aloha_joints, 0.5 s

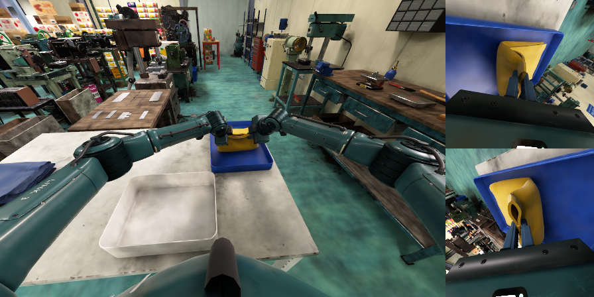R joints 78 30 -85 72 62 -46 -49, 688 -129 103, 62 26 -74, -75 -6 -66, 8. L joints 77 9 -85 64 46 -57 -25, 677 -10 104, 65 -16 -74, 75 6 66, 8. Torso joints 367. Base. Head 0 40. Camera 114 0 504, 77 0 -64, 0 -100 0
[1.350, 0.156, -1.480, 1.116, 0.798, -0.995, -0.440, 0.07, 1.360, 0.524, -1.492, 1.254, 1.089, -0.803, -0.855, 0.07, 0.367, 0.000, 0.000, 0.000, -0.002, 0.697]

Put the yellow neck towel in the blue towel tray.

[1.313, 0.173, -1.471, 1.174, 0.863, -1.058, -0.437, 0.04, 1.349, 0.559, -1.525, 1.322, 1.149, -0.862, -0.833, 0.04, 0.367, 0.000, 0.000, 0.000, 0.001, 0.697]
